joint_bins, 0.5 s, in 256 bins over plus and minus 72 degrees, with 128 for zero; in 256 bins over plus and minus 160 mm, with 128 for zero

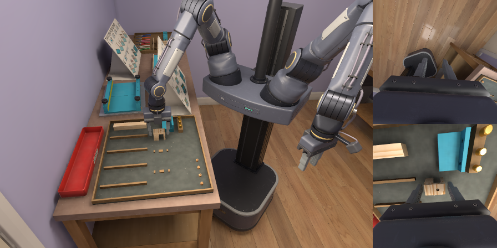R joints -27 60 -42 97 27 35 113, 489 -196 42, 0 0 -100, -73 69 0, 64. L joints 26 20 3 113 -29 42 -118, 378 371 141, 0 0 -100, 91 -42 0, 39. Torso joints 586. Base. Camera 1025 400 713, -61 -50 -62, -64 77 0

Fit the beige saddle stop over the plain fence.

128 128 128 128 128 128 128 96 128 128 128 128 128 128 128 91 128 128 128 128
